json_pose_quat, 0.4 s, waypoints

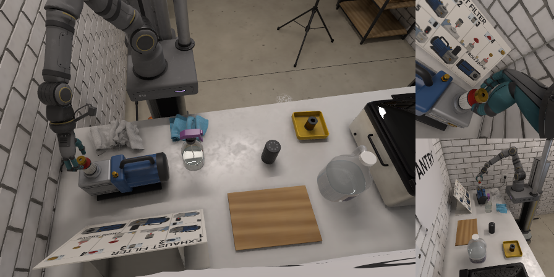R 489 -215 227, -2 -1 -100, 99 -14 -2, 38, tips 13 14 104, 18 64 105, 4 65 105. Base. Camera 882 142 923, -51 6 -86, 14 99 -2
{"arm": {"position": [0.489, -0.215, 0.227], "rotation": [0.001, -0.756, -0.654, 0.011], "gripper": 0.038, "thumb": [0.013, 0.014, 0.104], "index": [0.018, 0.064, 0.105], "middle": [0.004, 0.065, 0.105]}, "base": [0.000, 0.000, 0.000]}

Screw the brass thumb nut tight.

{"arm": {"position": [0.490, -0.216, 0.229], "rotation": [0.001, -0.439, -0.899, 0.001]}}
